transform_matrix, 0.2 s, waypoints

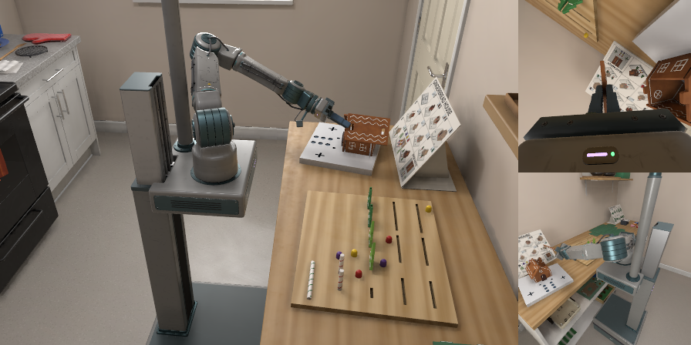R 487 261 200, 87 -29 -40, -3 77 -64, 6. Base. Camera 359 -1272 984, -10 83 -55, 99 11 -1
matrix: -0.490 -0.034 0.871 0.487 -0.571 0.767 -0.292 0.261 -0.658 -0.641 -0.395 0.200; gripper: 0.006
base: 0.000 0.000 0.000

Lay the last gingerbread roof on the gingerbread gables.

matrix: -0.516 0.066 0.854 0.474 -0.553 0.736 -0.391 0.295 -0.654 -0.674 -0.343 0.200; gripper: 0.000
